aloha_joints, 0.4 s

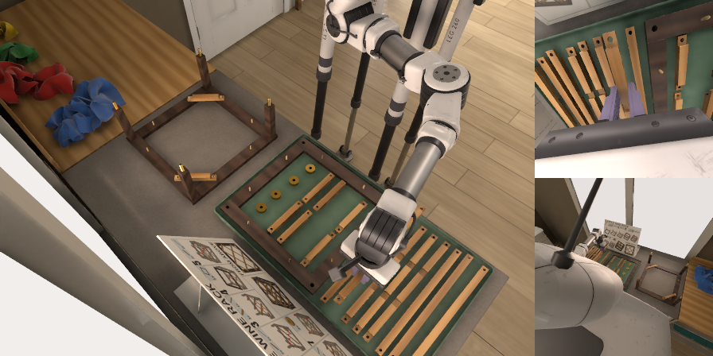R joints -77 98 99 67 79 85 11, 701 443 89, 0 0 -100, 0 -100 0, 15. Torso joints 685. Base. Camera 1024 527 934, -35 -41 -84, -72 70 -4
[-1.346, 1.719, 1.719, 1.172, 1.375, 1.490, 0.191, 0.14, 0.685, 0.000, 0.000, 0.000]

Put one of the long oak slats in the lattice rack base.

[-1.353, 1.782, 1.679, 1.299, 1.336, 1.530, 0.118, 0.00, 0.685, 0.000, 0.000, 0.000]
